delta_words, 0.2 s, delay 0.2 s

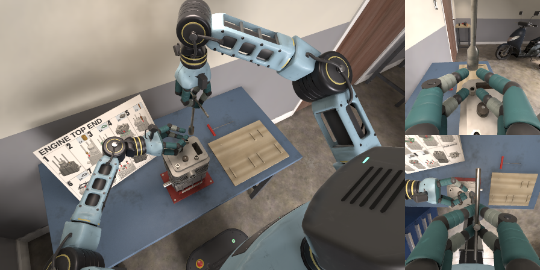R -3 451 400, 0 100 0, 86 0 52, 0, tips 19 2 127, 19 8 132, -19 7 132, -19 1 127. L -36 626 386, 88 26 40, 41 0 -91, 10, tips 19 13 131, 19 -13 131, -19 -13 131, -19 14 131. Base. Camera 923, 5 84 54, 100 -6 0

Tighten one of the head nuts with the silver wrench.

R up 1t500530473i500450440m500451439r500540451 L right 1 away 1t500500500i500500500m500500500r500500500 B500500500
